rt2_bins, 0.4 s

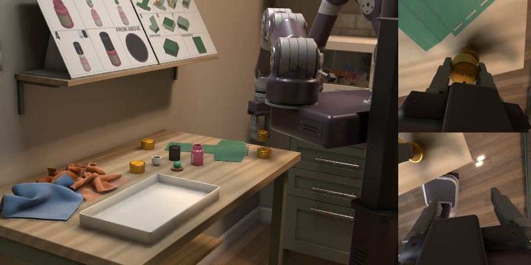R 448 -238 166, 0 1 -100, 28 -96 0, 94. L 509 -83 84, 0 0 -100, 1 -100 0, 48. Base. Camera -954 1093 560, 82 -52 -25, -52 -85 3

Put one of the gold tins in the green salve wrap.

0 128 127 128 128 128 128 0 128 127 128 128 128 128 173 191 63 168
